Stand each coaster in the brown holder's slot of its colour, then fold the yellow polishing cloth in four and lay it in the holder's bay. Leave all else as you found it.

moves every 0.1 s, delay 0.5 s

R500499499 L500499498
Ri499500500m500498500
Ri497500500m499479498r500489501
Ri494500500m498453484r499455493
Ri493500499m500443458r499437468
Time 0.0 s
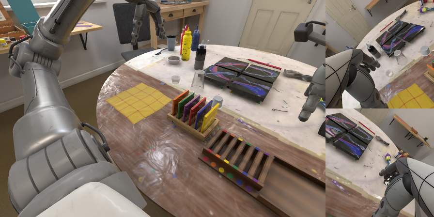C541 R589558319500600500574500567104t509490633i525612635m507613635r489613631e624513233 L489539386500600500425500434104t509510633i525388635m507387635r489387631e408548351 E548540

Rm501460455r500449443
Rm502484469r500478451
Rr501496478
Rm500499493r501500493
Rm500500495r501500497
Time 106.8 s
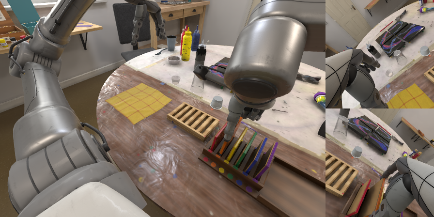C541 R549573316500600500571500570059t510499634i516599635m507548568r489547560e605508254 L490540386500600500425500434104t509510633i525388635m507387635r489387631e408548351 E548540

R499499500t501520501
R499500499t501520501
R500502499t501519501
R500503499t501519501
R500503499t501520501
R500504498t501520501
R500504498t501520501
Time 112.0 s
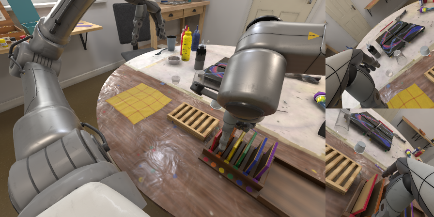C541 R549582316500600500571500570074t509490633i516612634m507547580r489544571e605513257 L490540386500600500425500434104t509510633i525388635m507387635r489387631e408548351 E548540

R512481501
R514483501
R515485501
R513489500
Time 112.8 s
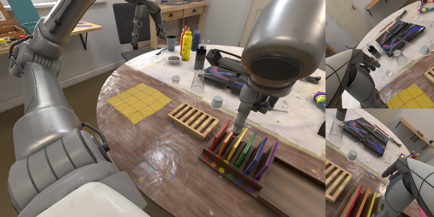C541 R554566317500600500571500570074t509490633i516612634m507547580r489544571e607506250 L490540386500600500425500434104t509510633i525388635m507387635r489387631e408548351 E548540

hold
hold
B498504500
B495511500
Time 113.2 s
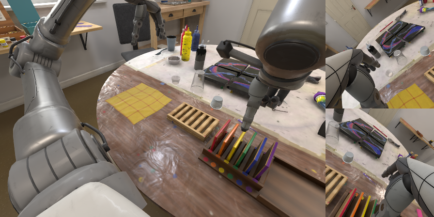C541 R557564317500600500571500570074t509490633i516612634m507547580r489544571e609505247 L490540386500600500425500434104t509510633i525388635m507387635r489387631e408548351 E548540

B492520500
B488528500
B484535500
B482542499
B479548499
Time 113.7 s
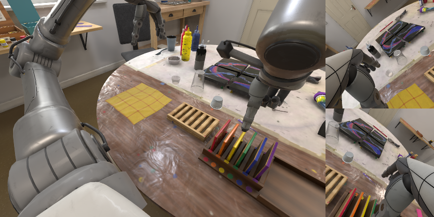C541 R557564317500600500571500570074t509490633i516612634m507547580r489544571e609505248 L490539386500600500425500434104t509510633i525388635m507387635r489387631e408548351 E548540

B477554500
B475558500
B473562500
B471565499
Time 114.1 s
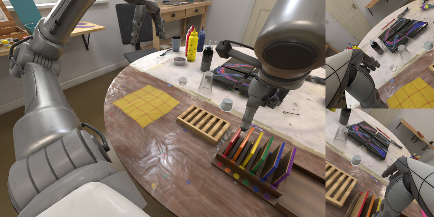C541 R553558319500600500571500570074t509490633i516612634m507547580r489544571e604499250 L485534388500600500425500433104t509510633i525388635m507387635r489387631e403542353 E548540

B471567499
B471567500
B472566500
B472564500
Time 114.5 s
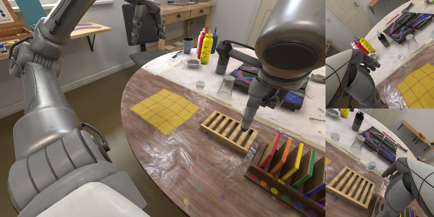C541 R550565324500600500571500571074t509490633i516612634m507547580r489544571e602506255 L482541393500600500426500433104t509510633i525388635m507387635r489387631e401549358 E548540

B473562499
B475558499
B477553500
R501500499 B479548500
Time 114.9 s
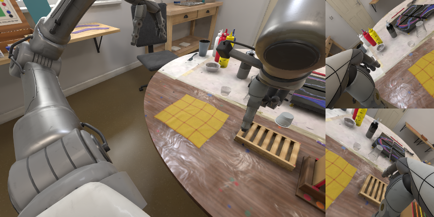C540 R550560322500600500571500571074t509490633i516612634m507547580r489544571e603501252 L482536390500600500426500433104t509510633i525388635m507387635r489387631e401544355 E548540

B482542500
B485535500
B488527500
B492519499
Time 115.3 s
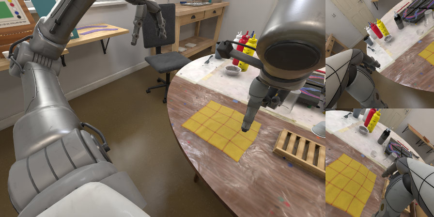C541 R556562317500600500571500570074t509490633i516612634m507547580r489544571e608503247 L488538386500600500425500433104t509510633i525388635m507387635r489387631e407546351 E548540

B495510500
hold
hold
hold
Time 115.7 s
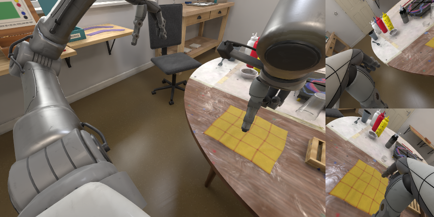C541 R555563319500600500570500571074t509490633i516612634m507547580r489544571e608504250 L486539387500600500426500433104t509510633i525388635m507387635r489387631e406547351 E548540

hold
hold
hold
hold
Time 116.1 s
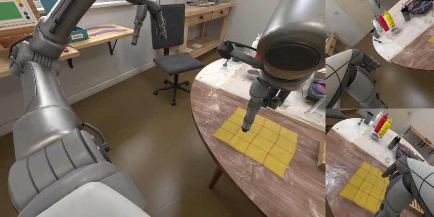C541 R556563319500600500571500570074t509490633i516612634m507547580r489544571e608504249 L488539387500600500425500433104t509510633i525388635m507387635r489387631e406547352 E548540

E499500
E484501
E456502
E421503
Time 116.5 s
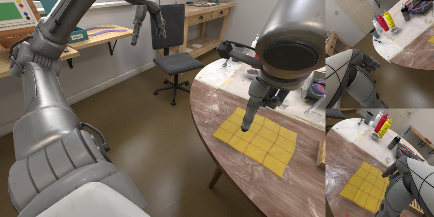C541 R557565316500600500571500570074t509490633i516612634m507547580r489544571e609506246 L490541385500600500425500434104t509510633i525388635m507387635r489387631e408549351 E548540

E392504
E377504
E380504
E401503
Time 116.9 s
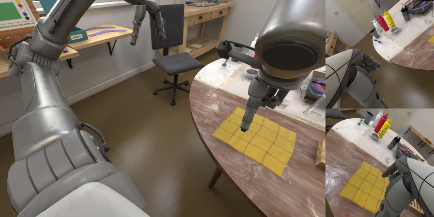C541 R557565317500600500571500570074t509490633i516612634m507547580r489544571e609506247 L489541385500600500425500434104t509510633i525388635m507387635r489387631e408549351 E547540

E436502
hold
hold
hold
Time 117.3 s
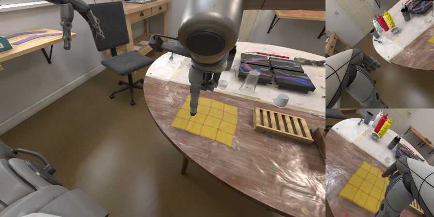C541 R520563335500600500544500590074t509490633i516612634m507547580r489544571e592504286 L434539378500600500451500413104t509510633i525388635m507387635r489387631e368547318 E525541

hold
hold
hold
hold
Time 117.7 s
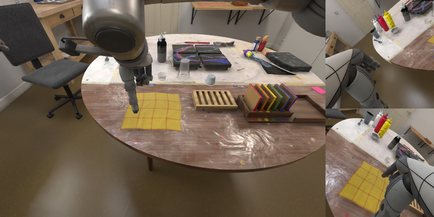C542 R481560332500600500506500600074t509490633i516612634m507547580r489544571e566501315 L384536338500600500489500401104t509510633i525388635m507387635r489387631e347544258 E506542

Ri501500500m500500503r500500501
Ri504500500m499504521r500498512
Ri507500500m498526545r498510541
Ri507502500m499551548r497542556
Rm501553529r498561544
Rm502539509r500556517
Rm501519501r502525501
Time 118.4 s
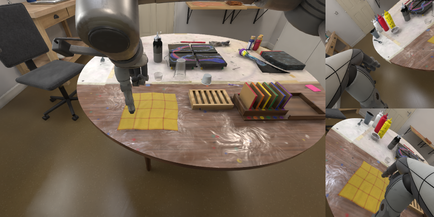C543 R478563332500600500504500600074t509490633i517611635m507547583r489543572e563504316 L381539336500600500491500400104t509510633i525388635m507387635r489387631e345547255 E505542

Rr502513498
Rt500502501i500499500m500501500r501505499
R503500500
R505502502500499500500t501504501r500499500
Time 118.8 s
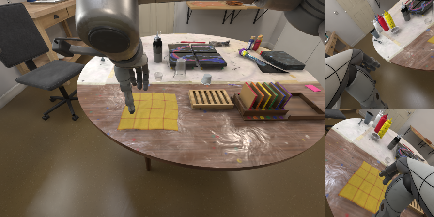C543 R478563332500600500504500600100t509490633i524612635m506600635r487592633e563504316 L381539336500600500491500400104t509510633i525388635m507387635r489387631e345547255 E505542

R509505506500498500500i500498501m500501500r500498500
R512506509500498500500t500507502i500495502m500499500r500494500
R515508513500497500500t500502500i500496500m500498500r500499500
R516509516500497500500t501503500i500496500m500495500r500497500
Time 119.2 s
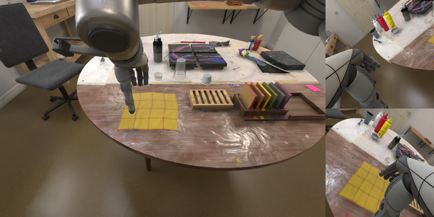C543 R478563332500600500504500600104t509490633i525611635m506612636r489612632e563504316 L381539336500600500491500400104t509510633i525388635m507387635r489387631e345547255 E505542

R519510517500497501500i500499499m500492500r500496500
R520512517501496501500t501503499i500497499m500495499r500495500
R520513516501496500500t501505500i500494500m500495500r500496500
R519512515500496500500m500495500r500495500
